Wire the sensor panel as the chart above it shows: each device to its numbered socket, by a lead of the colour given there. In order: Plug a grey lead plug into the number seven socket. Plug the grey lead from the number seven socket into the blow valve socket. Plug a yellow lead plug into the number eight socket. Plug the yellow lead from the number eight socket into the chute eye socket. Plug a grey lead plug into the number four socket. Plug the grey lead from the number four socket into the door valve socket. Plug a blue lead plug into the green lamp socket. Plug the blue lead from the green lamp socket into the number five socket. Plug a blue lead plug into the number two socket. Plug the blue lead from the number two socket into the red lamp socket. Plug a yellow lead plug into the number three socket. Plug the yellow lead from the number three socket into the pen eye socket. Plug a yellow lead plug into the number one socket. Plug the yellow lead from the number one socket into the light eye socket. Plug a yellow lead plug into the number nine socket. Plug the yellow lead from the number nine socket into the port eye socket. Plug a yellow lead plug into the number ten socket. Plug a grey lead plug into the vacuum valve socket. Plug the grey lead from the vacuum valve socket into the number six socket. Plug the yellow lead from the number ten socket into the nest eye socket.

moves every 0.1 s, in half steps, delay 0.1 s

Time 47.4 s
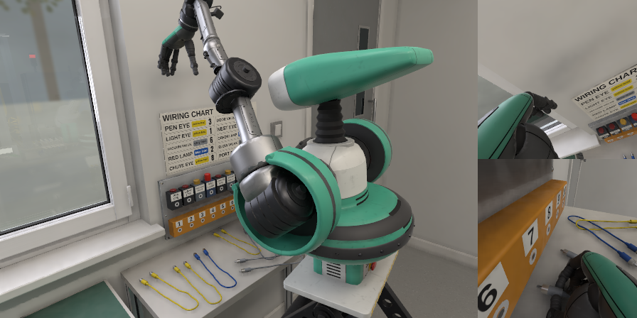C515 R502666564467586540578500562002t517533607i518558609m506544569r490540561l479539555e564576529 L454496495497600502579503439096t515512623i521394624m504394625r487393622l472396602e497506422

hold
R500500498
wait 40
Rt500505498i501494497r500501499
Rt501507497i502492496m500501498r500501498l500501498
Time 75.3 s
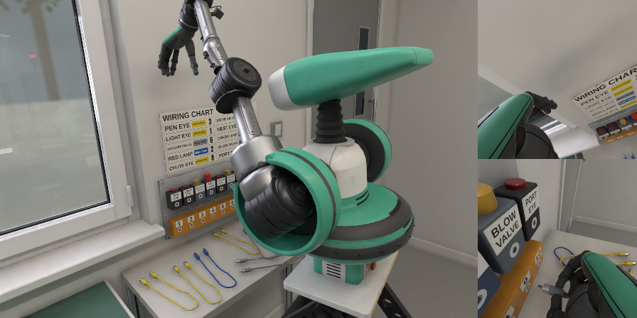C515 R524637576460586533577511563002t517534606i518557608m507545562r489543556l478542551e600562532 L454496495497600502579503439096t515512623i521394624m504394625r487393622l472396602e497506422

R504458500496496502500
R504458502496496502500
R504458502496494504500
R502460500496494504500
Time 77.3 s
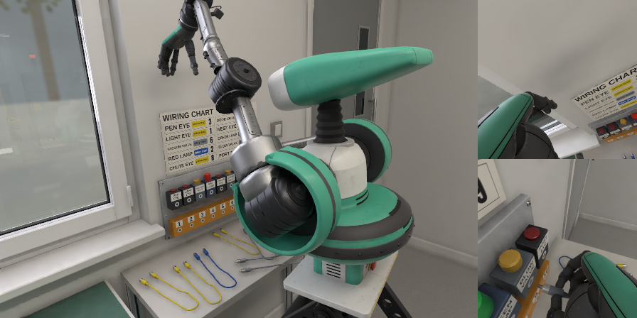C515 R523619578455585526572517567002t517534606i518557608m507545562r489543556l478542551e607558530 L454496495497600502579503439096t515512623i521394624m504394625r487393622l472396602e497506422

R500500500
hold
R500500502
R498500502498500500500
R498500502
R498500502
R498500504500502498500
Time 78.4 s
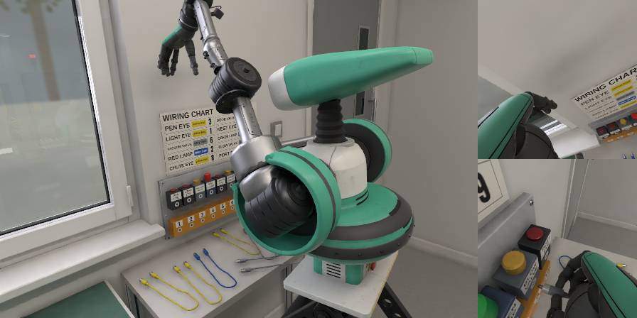C515 R522619580456586525573518566002t517534606i518557608m507545562r489543556l478542551e605558530 L454496495497600502579503439096t515512623i521394624m504394625r487393622l472396602e497506422

R496500504
R496498504500502500500
R496500504
R496500504
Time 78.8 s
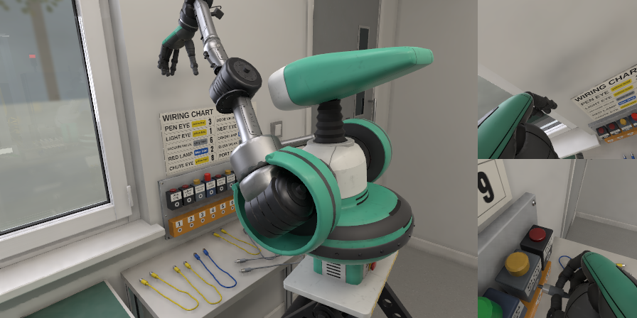C515 R521620580458587525574518564002t517534606i518557608m507545562r489543556l478542551e603557531 L454496495497600502579503439096t515512623i521394624m504394625r487393622l472396602e497506422

R498500504
R498500504
R498500504
R496500504
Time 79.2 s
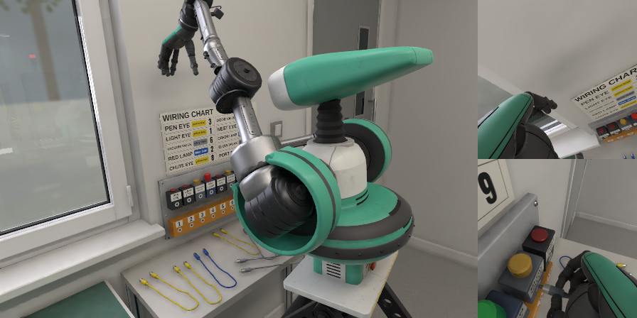C515 R521620581458587525575518564002t517534606i518557608m507545562r489543556l478542551e602557531 L454496495497600502579503439096t515512623i521394624m504394625r487393622l472396602e497506422

R500500500
hold
hold
hold
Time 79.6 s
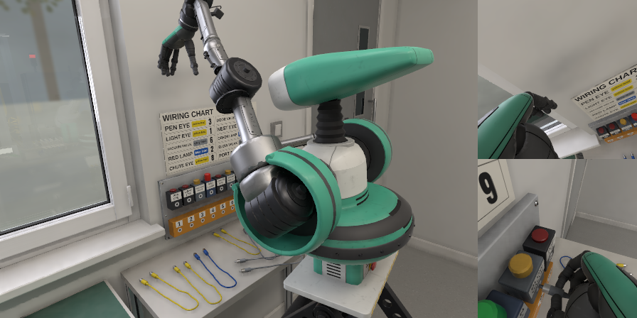C515 R520620581458587525574518564002t517534606i518557608m507545562r489543556l478542551e602557531 L454496495497600502579503439096t515512623i521394624m504394625r487393622l472396602e497506422

hold
hold
Rt503517491
Rt504521487i505479485
R500500502t504522487
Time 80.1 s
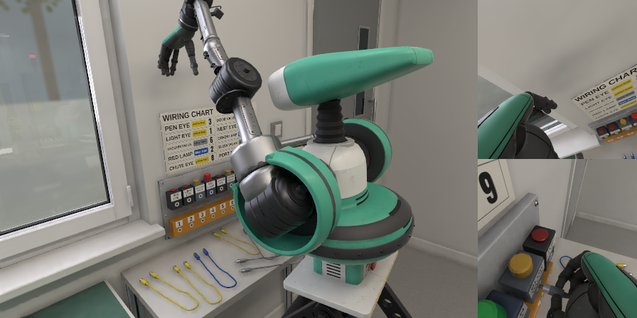C515 R520620581458587525574518564002t517534606i518557608m507545562r489543556l478542551e602557531 L454496495497600502579503439096t515512623i521394624m504394625r487393622l472396602e497506422

R498500504i505478484
Rt504522486
R496498506
hold
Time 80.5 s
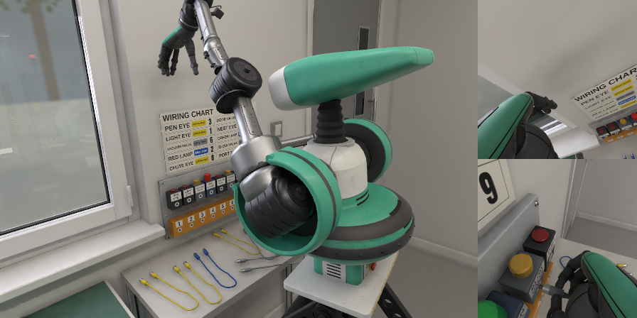C515 R520620582458587525575518564002t517534606i519556608m507545562r489543556l478542551e602557531 L455496495497600502579503439096t515512623i521394624m504394625r487393622l472396602e497506422

R496498506
R496500506
R496498508
R494498508
R493498510
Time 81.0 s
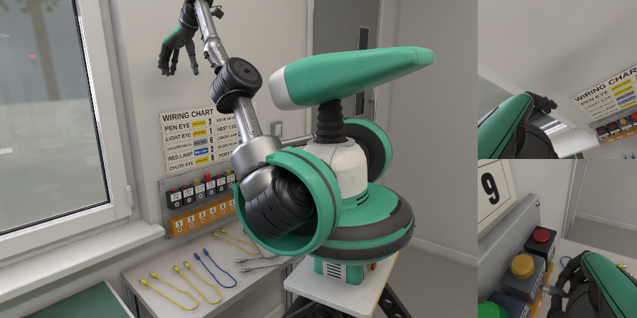C515 R520620582458587525574517564002t517534606i519556608m507545562r489543556l478542551e601557531 L455496495497600502579503439096t515512623i521394624m504394625r487393622l472396602e497506422

R493500510
R491500510
R491500510
R491500510
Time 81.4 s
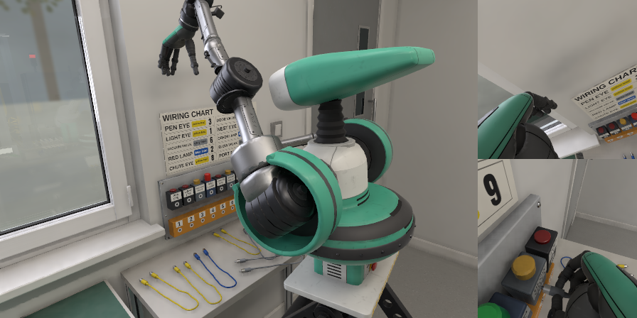C515 R520620582458587525574517564001t516534606i519556608m507545562r489543556l478542551e601557532 L455495495497600502579503439096t515512623i521394624m504394625r487393622l472396602e497506422

R489500511
R489500511
R491500510
R498502502
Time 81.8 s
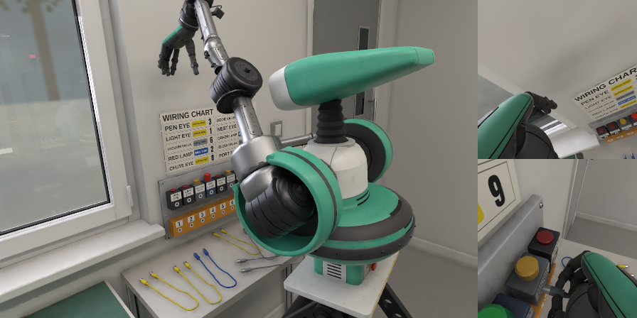C515 R519620583458587525575517564001t516534606i519556608m507545562r489543556l478542551e600557532 L455495495497600502579503439096t515512623i521394624m504394625r487393622l472396602e497506422

R498500502
hold
hold
R498500504
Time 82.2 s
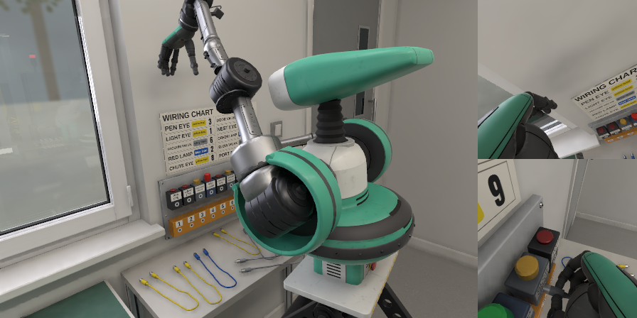C515 R519620583458587525575517564001t517534606i519556608m507545562r489543556l478542551e600557532 L454496495497600502579503439096t515512623i521394624m504394625r487393622l472396602e497506422

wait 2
R498500502
R500500500
hold
R502500498
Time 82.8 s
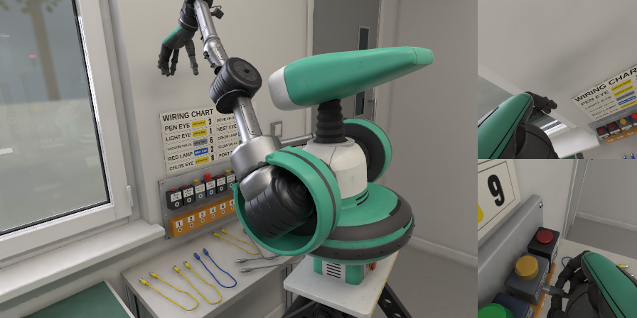C515 R519620583458587525574518564002t517534606i519556608m507545562r489543556l478542551e600557532 L454496495497600502579503439096t515512623i521394624m504394625r487393622l472396602e497506422

R502500496
R504500496
hold
hold
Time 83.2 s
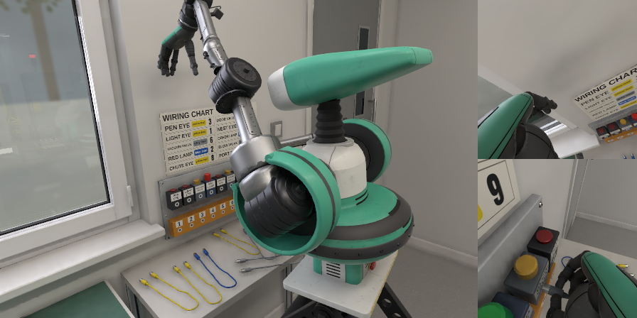C515 R519620583458587525574518564002t518534607i519556608m507545562r489543556l478542551e601557532 L454496495497600502579503439096t515512623i521394624m504394625r487393622l472396602e497506422

Rt503520488i504481486
Rt501509496i501491495
Rt500499500i500499500
Ri500501500
Rt500498500i500502500
Rt500498499i500502499
Rt500495500i500505499m500500501r500500501
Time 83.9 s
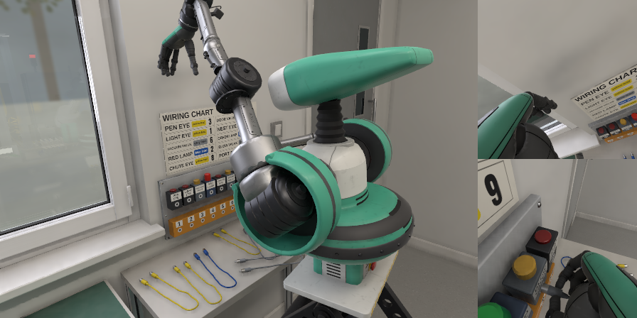C515 R520620582458587525575518564005t518532607i518558609m507545562r489543556l478542551e601557531 L454496495497600502579503439096t515512623i521394624m504394625r487393622l472396602e497506422

Rt499493501i499508499m500499505r500498503l500500503
Rt499496500i499506500m500499506r500498506l501498505
Rt499501499m500500506r500500505l501497504
Rt500503499m500500506r500500503l501498504
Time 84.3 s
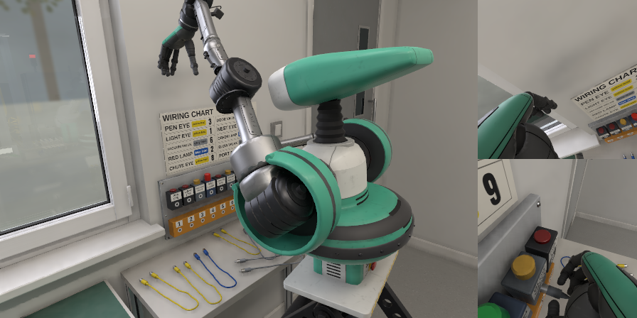C515 R520620582458587525575518564014t517526607i517565608m507544568r490541560l479541555e601557531 L454496495497600502579503439096t515512623i521394624m504394625r487393622l472396602e497506422

Rm500499505r500500502l500499504
Rm500499504r500500502l500500503
Rr500500502
Rr500500502
hold
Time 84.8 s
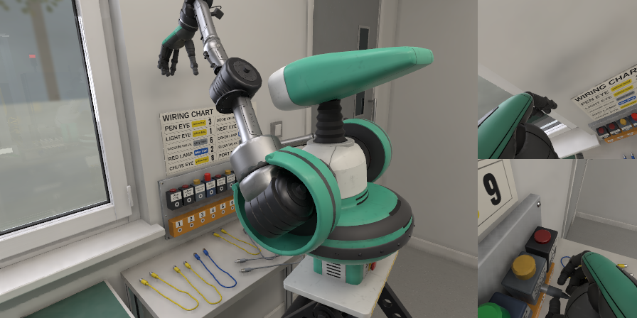C515 R520620582458587525575518564011t518529606i517566608m507544574r490541564l479539559e601557531 L454496495497600502579503439096t515512623i521394624m504394625r487393622l472396602e497506422

R502494498t500499500
R504488494r500499501
R506480492
R507474490
R509476488
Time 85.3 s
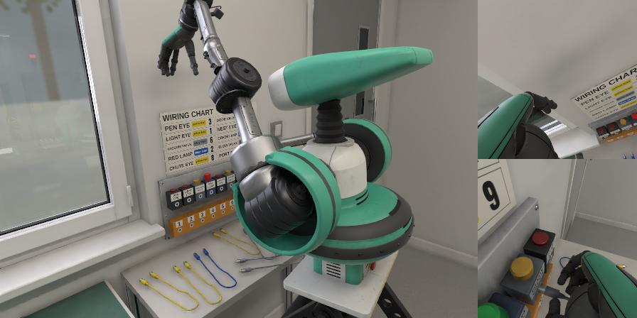C515 R521618581458587525575518564012t517528606i517566608m507544574r490540566l479539559e603557531 L454496495497600502579503439096t515512623i521394624m504394625r487393622l472396602e497506422

R509484484
R501490476
R494494466
R485496455
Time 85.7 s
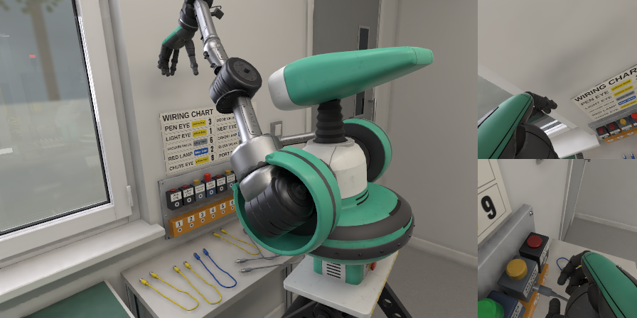C515 R522614578458587525574518564012t517528606i517566608m507544574r490540566l479539559e605557530 L454496495497600502579503439096t515512623i521394624m504394625r487393622l472396602e497506422

R475496447
R469498442
R467498444
R465500450502498500500
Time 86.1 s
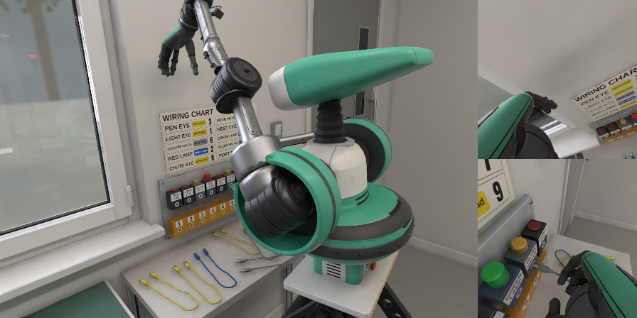C515 R517613567458587526575518564012t517528606i517566608m507544574r490540566l479539559e602557531 L454496495497600502579503439096t515512623i521394624m504394625r487393622l472396602e497506422

R464502458502496500500
R464504462504494498500e461494508
R464508462504494498500e458494506
R462512462506494498500
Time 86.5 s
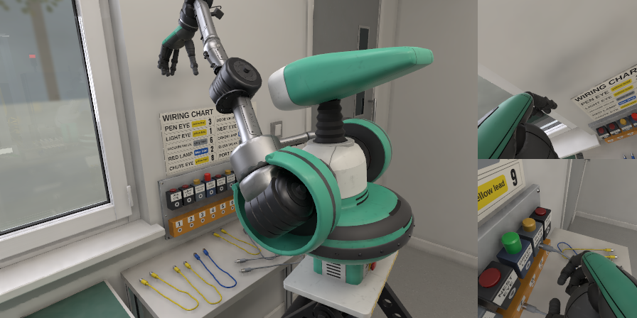C515 R510614557457587526573516566012t517528606i517566608m507544574r490540566l479539559e594556533 L454496495497600502579503439096t515512623i521394624m504394625r487393622l472396602e497506422

R464516460506494498500
R464518460504494498500
R462520462504494498500
R462524462506494498500
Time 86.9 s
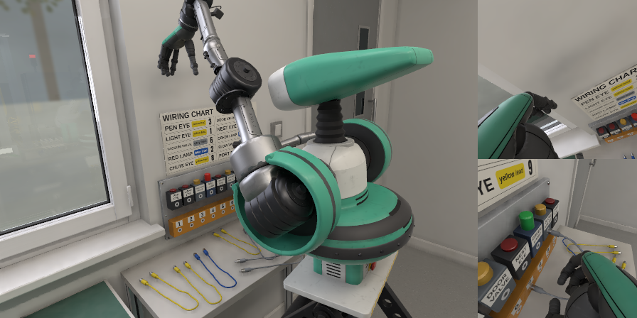C515 R502617549457586528570512570012t517528606i517566608m507544574r490540566l479539559e585557534 L454496495497600502579503439096t515512623i521394624m504394625r487393622l472396602e497506422

R464528462506494498500
R466530462506494498500
R466532462504494498500
R468530466504494498500
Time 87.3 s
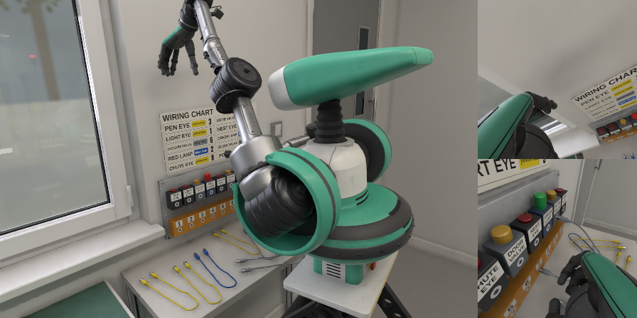C515 R494623541457585530567508574012t517528606i517566608m507544574r490540566l479539559e573559533 L454496495497600502579503439096t515512623i521394624m504394625r487393622l472396602e497506422

R472530468506494498500
R474532472506494498500
R475532475506494498500
R479532479504494498500
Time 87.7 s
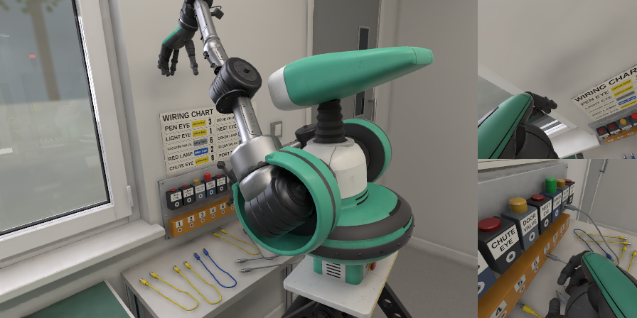C515 R487630534457585531564504577012t517528606i517566608m507544574r490540566l479539559e564563531 L454496495497600502579503439096t515512623i521394624m504394625r487393622l472396602e497506422

R481534481504494498500e467510488
R479534487
R478536491
R476538499
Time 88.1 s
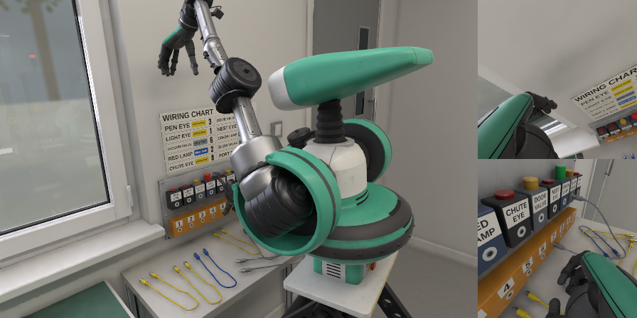C515 R483637530457584532561501579012t517528606i517566608m507544574r490540566l479539559e556566529 L454496495497600502579503439096t515512623i521394624m504394625r487393622l472396602e497506422

R472540504
R467544508
R467544512
R471544516
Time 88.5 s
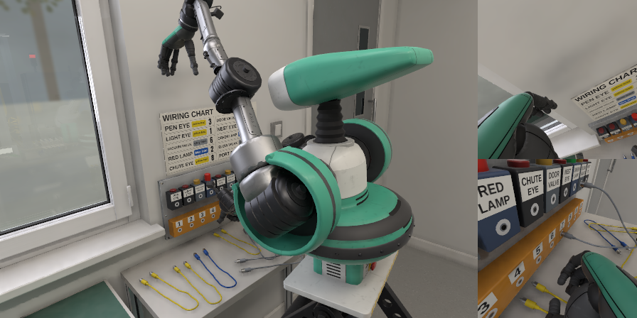C515 R476646531457584532561501579012t517528606i517566608m507544574r490540566l479539559e550570525 L454496495497600502579503439096t515512623i521394624m504394625r487393622l472396602e497506422

R473544519
R477540519
R481532517
R487526513
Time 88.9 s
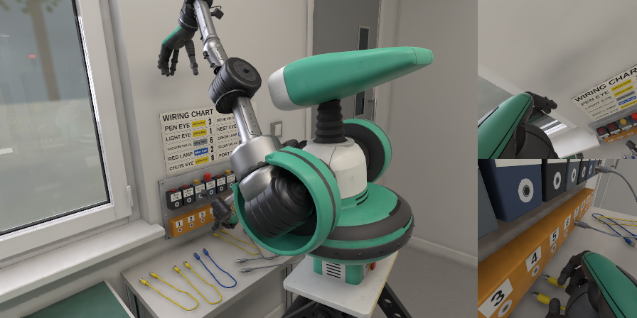C515 R470656535458585532561501579012t517528606i517566608m507544574r490540566l479539559e545576521 L454496495497600502579503439096t515512623i521394624m504394625r487393622l472396602e497506422

R489520511
R492516508
R494512506
R496506502
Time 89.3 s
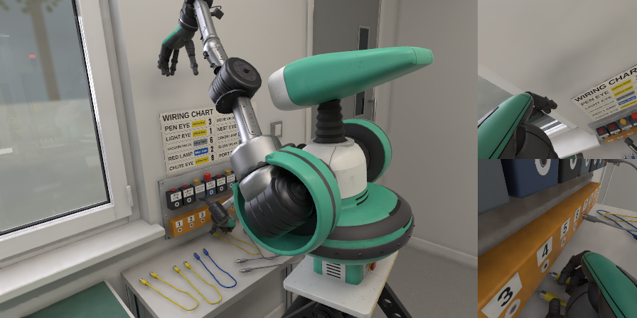C515 R468661538457585532561501579012t517528606i517566608m507544574r490540566l479539559e543578519 L454496495497600502579503439096t515512623i521394624m504394625r487393622l472396602e497506422

hold
hold
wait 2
R500500500
R500502502
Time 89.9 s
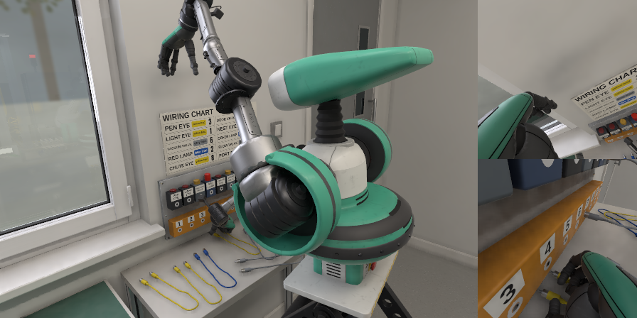C515 R467661538457584532561501579012t517528606i517566608m507544574r490540566l479539559e542579518 L454496495497600502579503439096t515512623i521394624m504394625r487393622l472396602e497506422

R498504502
R498504502
R500506502
R500508502502500498500
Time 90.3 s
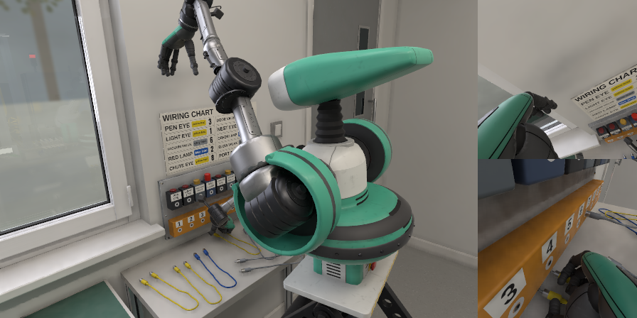C515 R467662538457584532561501579012t517528606i517566608m507544574r490540566l479539559e542579518 L454496495497600502579503439096t515512623i521394624m504394625r487393622l472396602e497506422

R498510502
R498508502
R498508502
R500510500
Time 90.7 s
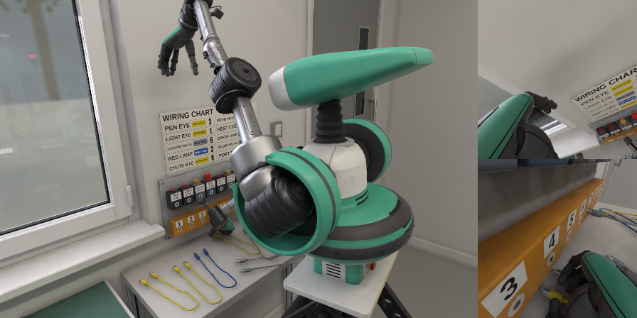C515 R467664539458585533561500579012t517528606i517566608m507544574r490540566l479539559e541581517 L454496495497600502579503439096t515512623i521394624m504394625r487393622l472396602e497506422

R500510500
R500510500
R500510500
R502512500
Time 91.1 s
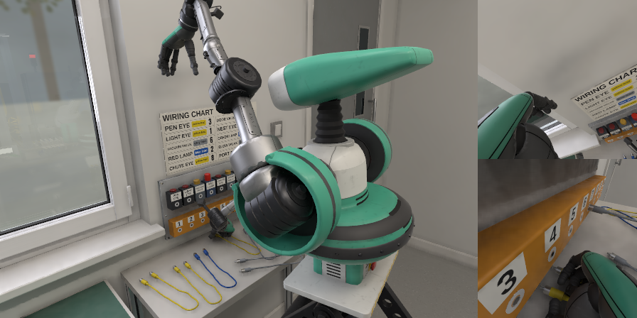C515 R466667539458585533561500579012t517528606i517565608m507544574r490540566l479539559e540582516 L454496495497600502579503439096t515512623i521394624m504394625r487393622l472396602e497506422

R500498500i500501500
hold
R500498502
hold
